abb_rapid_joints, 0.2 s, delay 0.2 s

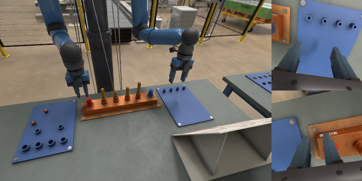R joints -18 -9 107 0 -98 17, 367 -122 72, 0 1 -100, -1 100 1, 28. L joints 25 1 106 0 -107 -24, 407 367 124, 1 0 -100, -1 100 0, 60. Torso joints 845. Base. Camera 912 -15 539, -72 22 -65, 25 97 5
T_ROB_R: MoveAbsJ [-17.7,-8.6,106.7,0.4,-98.1,17.3], vmax, fine, tool0;
T_ROB_R: g_MoveTo 28.1;
T_ROB_L: MoveAbsJ [24.9,1.3,105.9,0.2,-106.8,-24.2], vmax, fine, tool0;
T_ROB_L: g_MoveTo 59.9;
Set_torso [845.0];
Set_base [0.0,0.0,0.0];

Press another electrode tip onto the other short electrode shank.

T_ROB_R: MoveAbsJ [1.0,-9.1,104.0,-0.1,-94.9,-1.5], vmax, fine, tool0;
T_ROB_L: MoveAbsJ [24.9,1.3,105.9,0.1,-106.8,-24.1], vmax, fine, tool0;
Set_base [0.0,-0.1,0.0];
